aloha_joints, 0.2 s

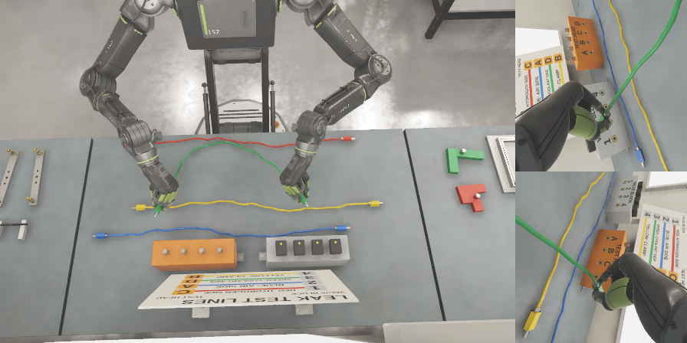R joints 41 42 -39 103 40 -59 -41, 594 -222 107, 62 -34 -71, 40 91 -8, 3, tips 15 35 124, 16 60 126, 6 45 63, -10 43 56, -22 42 51. L joints 51 46 -56 106 36 -57 -24, 585 196 110, 61 36 -71, -44 89 8, 4, tips 16 -33 124, 16 -59 126, 7 -46 63, -10 -43 56, -22 -42 51. Torso joints 450. Base. Camera 937 59 1140, -39 1 -92, 4 100 -1
[0.899, 0.798, -0.981, 1.855, 0.628, -0.990, -0.422, 0.04, 0.016, -0.033, 0.124, 0.016, -0.059, 0.126, 0.007, -0.046, 0.063, -0.010, -0.043, 0.056, -0.022, -0.042, 0.051, 0.716, 0.735, -0.684, 1.801, 0.703, -1.028, -0.721, 0.03, 0.015, 0.035, 0.124, 0.016, 0.060, 0.126, 0.006, 0.045, 0.063, -0.010, 0.043, 0.056, -0.022, 0.042, 0.051, 0.450, 0.000, 0.000, 0.000]

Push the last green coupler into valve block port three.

[0.967, 0.783, -1.024, 1.716, 0.868, -0.847, -0.700, 0.00, 0.019, -0.060, 0.112, 0.021, -0.033, 0.113, 0.006, -0.045, 0.062, -0.011, -0.042, 0.056, -0.021, -0.041, 0.051, 0.778, 0.716, -0.721, 1.697, 0.882, -0.955, -0.933, 0.00, 0.018, 0.063, 0.111, 0.021, 0.032, 0.113, 0.006, 0.045, 0.063, -0.011, 0.043, 0.055, -0.021, 0.041, 0.052, 0.450, 0.000, 0.000, 0.000]
